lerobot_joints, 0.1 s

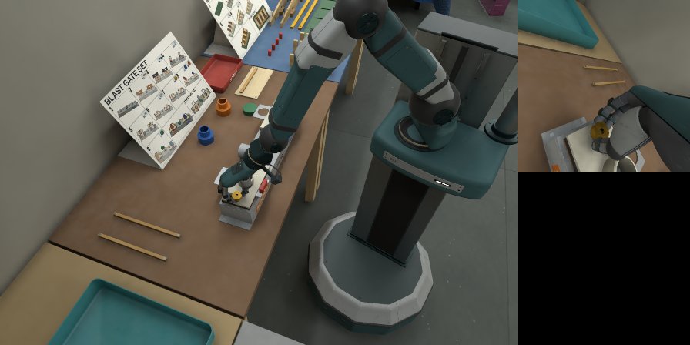R joints 46 35 122 -15 -1, 423 -358 921, -1 -1 -100, 71 -71 0, 19, tips 9 30 124, 25 63 124, 5 65 125. Torso joints 705. Base. Camera 865 100 1801, -48 -40 -78, -60 80 -4
{"j1.pos": 46.3, "j2.pos": 35.5, "j3.pos": 122.2, "j4.pos": -14.6, "j5.pos": -1.4, "grip.pos": 20, "thumb_x.pos": 9.1, "thumb_y.pos": 30.1, "thumb_z.pos": 123.7, "index_x.pos": 24.8, "index_y.pos": 63.1, "index_z.pos": 124.5, "middle_x.pos": 5.1, "middle_y.pos": 65.0, "middle_z.pos": 124.8, "t1.pos": 705.0, "forward.pos": 0.0, "left.pos": 0.0, "turn_left.pos": 0.0}

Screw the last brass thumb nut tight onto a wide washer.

{"j1.pos": 47.4, "j2.pos": 35.6, "j3.pos": 122.7, "j4.pos": -15.6, "j5.pos": 9.8, "grip.pos": 4, "thumb_x.pos": 19.8, "thumb_y.pos": 68.5, "thumb_z.pos": 105.2, "index_x.pos": 20.7, "index_y.pos": 47.1, "index_z.pos": 118.2, "middle_x.pos": 5.2, "middle_y.pos": 46.5, "middle_z.pos": 116.1, "t1.pos": 705.0, "forward.pos": 0.0, "left.pos": 0.0, "turn_left.pos": 0.0}
